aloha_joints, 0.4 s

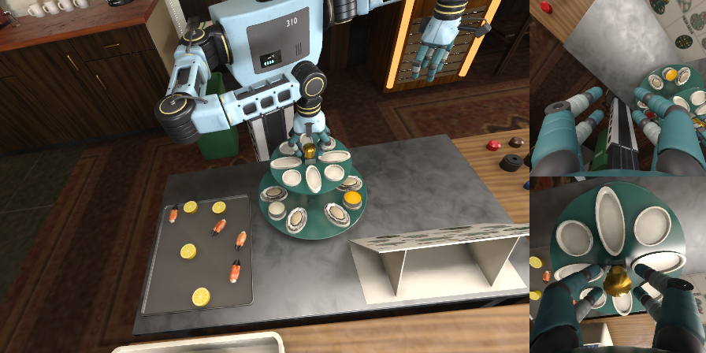R joints 84 30 -86 116 -94 93 -156, 374 -49 267, 0 0 -100, 48 88 0, 44, tips 18 -30 131, 19 30 131, -19 30 131, -19 -30 131. L joints 105 71 -84 115 -76 106 -17, 402 294 402, 0 0 -100, 44 -90 0, 41, tips 18 29 131, 19 -28 132, -19 -28 131, -19 29 131. Torso joints 811. Base. Camera 864 -310 824, -63 14 -77, 39 91 -15
[1.833, 1.240, -1.460, 2.016, -1.328, 1.854, -0.298, 0.36, 0.018, 0.029, 0.131, 0.019, -0.028, 0.132, -0.019, -0.028, 0.131, -0.019, 0.029, 0.131, 1.469, 0.528, -1.509, 2.027, -1.647, 1.621, -2.718, 0.39, 0.018, -0.030, 0.131, 0.019, 0.030, 0.131, -0.019, 0.030, 0.131, -0.019, -0.030, 0.131, 0.811, 0.000, 0.000, 0.000]

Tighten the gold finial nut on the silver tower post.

[1.833, 1.240, -1.460, 2.016, -1.328, 1.854, -0.298, 0.37, 0.018, 0.029, 0.131, 0.019, -0.028, 0.132, -0.019, -0.028, 0.131, -0.019, 0.028, 0.131, 1.470, 0.529, -1.509, 2.026, -1.647, 1.621, -2.729, 0.31, 0.018, -0.025, 0.131, 0.019, 0.026, 0.131, -0.019, 0.025, 0.131, -0.019, -0.025, 0.131, 0.811, 0.000, 0.000, 0.000]
